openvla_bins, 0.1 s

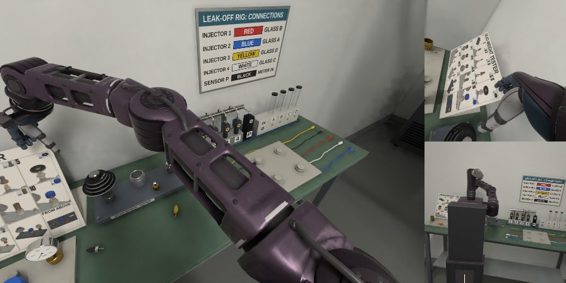R -436 14 446, -1 77 63, -98 -13 13, 76, tips 13 -5 105, 17 84 106, 3 84 105, -10 84 102, -23 84 88. Base. Head -39 39. Camera 595, 0 -78 -63

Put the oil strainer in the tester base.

127 128 129 128 128 128 242 128 128 128 128 128 128 128 128 128 128 128 128 128 128 128 140 137 139 128 128
